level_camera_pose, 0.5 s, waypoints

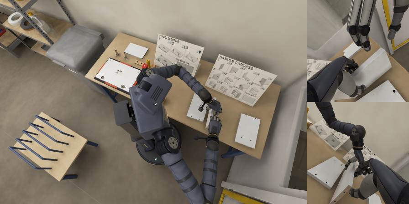R 279 1101 302, 14 89 43, 27 -45 85, 57, tips 15 11 125, 21 83 125, 4 83 125, -13 83 122, -27 86 109. L 319 1171 411, 0 100 0, -90 0 44, 49, tips 15 -15 124, 21 -79 126, 4 -79 125, -12 -80 122, -27 -82 109. Base. Camera 1282, -10 91 40, 99 11 0
R570775325514589543527455585057t500500500i500500500m500500500r500500500l500500500 L580793353500600500410500544049t500500500i500500500m500500500r500500500l500500500 B500500500

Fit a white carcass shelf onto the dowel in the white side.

L580799353500600500410500544050t500501500r500499500
